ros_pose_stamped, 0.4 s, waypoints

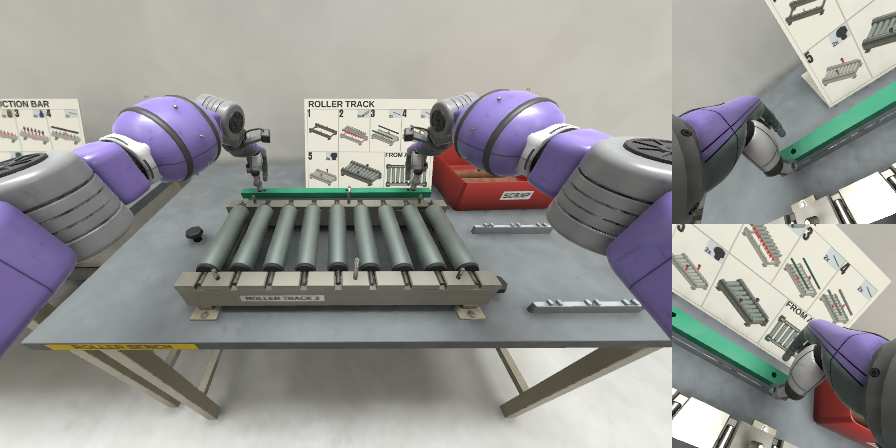R 775 -212 898, 0 0 -100, 100 1 0, 27, tips 15 18 125, 15 75 125, 7 44 74, -10 41 66. L 773 210 895, -1 0 -100, -100 -1 1, 26, tips 15 -18 124, 15 -76 125, 7 -43 74, -10 -40 66. Base. Head 0 39. Camera 203 0 1202, 78 0 -63, 0 -100 0
right_pose: {position: {x: 0.7750, y: -0.2122, z: 0.8982}, orientation: {x: -0.705, y: -0.709, z: 0.000, w: 0.001}}
right_gripper: {position: 0.0266}
right_thumb: {thumb_x: 0.0148, thumb_y: 0.0181, thumb_z: 0.1245}
right_index: {index_x: 0.0150, index_y: 0.0755, index_z: 0.1251}
right_middle: {middle_x: 0.0067, middle_y: 0.0439, middle_z: 0.0736}
right_ring: {ring_x: -0.0098, ring_y: 0.0406, ring_z: 0.0656}
left_pose: {position: {x: 0.7727, y: 0.2096, z: 0.8954}, orientation: {x: 0.709, y: -0.705, z: -0.001, w: 0.003}}
left_gripper: {position: 0.0261}
left_thumb: {thumb_x: 0.0149, thumb_y: -0.0184, thumb_z: 0.1244}
left_index: {index_x: 0.0151, index_y: -0.0757, index_z: 0.1250}
left_middle: {middle_x: 0.0065, middle_y: -0.0433, middle_z: 0.0741}
left_ring: {ring_x: -0.0102, ring_y: -0.0403, ring_z: 0.0661}
base: {forward: 0.0000, left: 0.0000, turn_left: 0.000}
head: {pan: 0.001, tilt: 0.678}

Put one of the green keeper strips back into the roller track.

right_pose: {position: {x: 0.7757, y: -0.2111, z: 0.8702}, orientation: {x: -0.705, y: -0.709, z: -0.001, w: 0.000}}
right_gripper: {position: 0.0260}
right_thumb: {thumb_x: 0.0148, thumb_y: 0.0182, thumb_z: 0.1245}
right_index: {index_x: 0.0142, index_y: 0.0753, index_z: 0.1259}
right_middle: {middle_x: 0.0067, middle_y: 0.0435, middle_z: 0.0729}
right_ring: {ring_x: -0.0097, ring_y: 0.0405, ring_z: 0.0650}
left_pose: {position: {x: 0.7717, y: 0.2089, z: 0.8709}, orientation: {x: 0.709, y: -0.705, z: -0.001, w: 0.003}}
left_gripper: {position: 0.0264}
left_thumb: {thumb_x: 0.0149, thumb_y: -0.0185, thumb_z: 0.1244}
left_middle: {middle_x: 0.0065, middle_y: -0.0433, middle_z: 0.0742}
left_ring: {ring_x: -0.0102, ring_y: -0.0403, ring_z: 0.0656}
base: {forward: 0.0001, left: 0.0000, turn_left: 0.000}
